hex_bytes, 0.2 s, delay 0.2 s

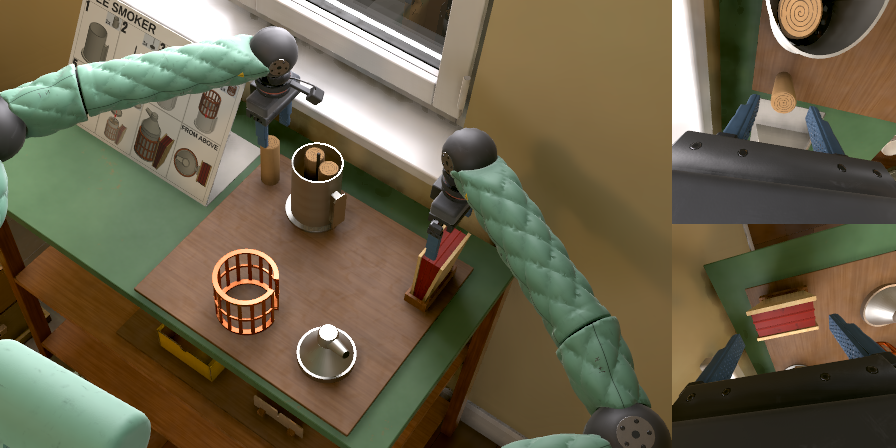R 270 1337 962, 0 100 0, -58 0 -82, 109. L -51 1373 1219, 0 100 0, -57 0 -82, 60. Camera 2320, 4 81 59, 100 -5 0

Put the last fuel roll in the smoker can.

801800800800800800026801800800800800800741
